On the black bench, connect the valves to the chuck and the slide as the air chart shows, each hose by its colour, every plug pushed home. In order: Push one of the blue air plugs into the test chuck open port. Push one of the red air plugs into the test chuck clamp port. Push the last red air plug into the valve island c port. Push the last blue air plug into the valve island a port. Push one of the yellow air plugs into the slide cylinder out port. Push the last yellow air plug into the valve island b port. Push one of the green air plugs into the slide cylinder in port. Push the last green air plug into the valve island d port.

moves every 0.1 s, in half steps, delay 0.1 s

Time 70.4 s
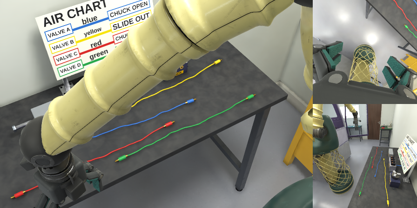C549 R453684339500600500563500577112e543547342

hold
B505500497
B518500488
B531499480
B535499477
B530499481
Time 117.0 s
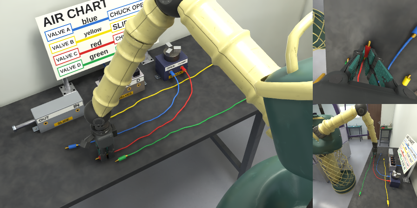C549 R451780436500600500455500589012e512618440

R504444510500514500500
R510442517500524500500
R514450528500530500500
R518462536500534500500
R521476542498536499500e529484512
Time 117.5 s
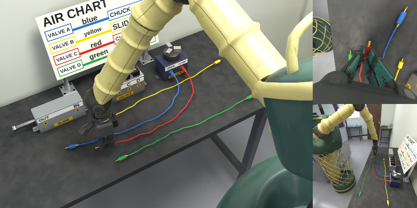C549 R453766442499600500473500596012e519607440

R523484544499536497500e527492514
R524494545501536498500e519496510
R523498544502536501500e514496508
R521500543500534500500e512498507
R522502546500534500500e511502509
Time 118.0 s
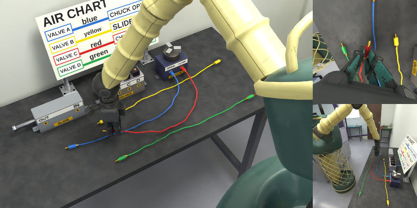C549 R459764454500600500508500600012e525606443

R523502549500536500500
R523500549500536500500
R523500549501534498500
R523500549503534499500
R521500548502536501500
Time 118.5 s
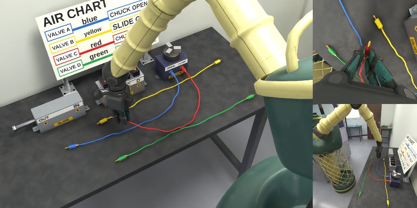C549 R465764467500600500540500592012e529606446

R521498548500536500500
R523498549500536500500
R523498549500536500500
R524498547500536500500
R523498544502534501500
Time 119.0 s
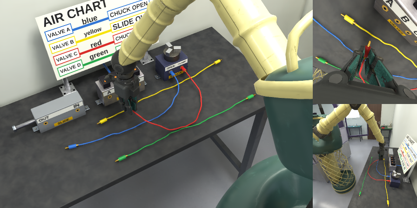C549 R471764481500600499569501572012e532607449

R525502550503534499500e514510513
R522506555501534498500e515520517
R517520557500524500500e509532521
R510532552500512500500e503540523
R498528536500506500500e497536516
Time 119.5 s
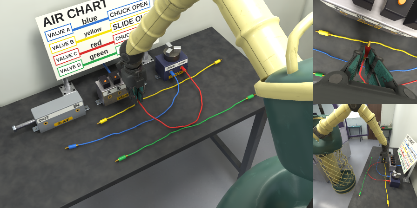C549 R477767495500600500586500551012e535614454

R489518521502502501500
R492510509
R496504505
hold
hold
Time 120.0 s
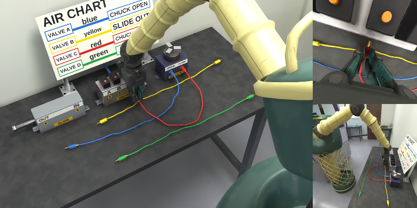C549 R475771500500600500587500550012e534618455

hold
hold
R499498497
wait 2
R499500497
hold
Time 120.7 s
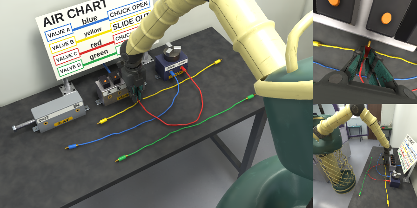C549 R475771500500600500587500550012e534618455

hold
hold
R495498502
R489496506
R486496512
R487498514
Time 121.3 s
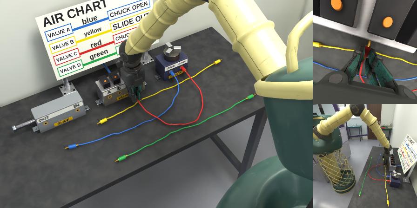C549 R474771501500600500587500550012e533619455

R492500509
hold
hold
R492500508
R488500512
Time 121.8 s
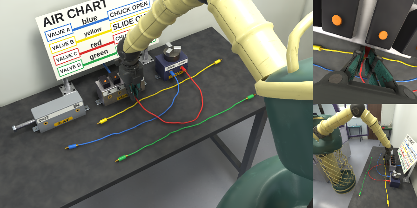C549 R473771503500600500587500549012e533620455

R488500512
R488500512
R490500513
R492500508
R496500498
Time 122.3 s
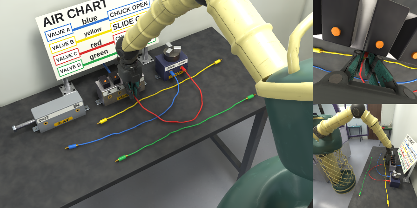C549 R472771505500600500587500549012e533622456

R499500493
R499500491
hold
hold
R499500491498498499514
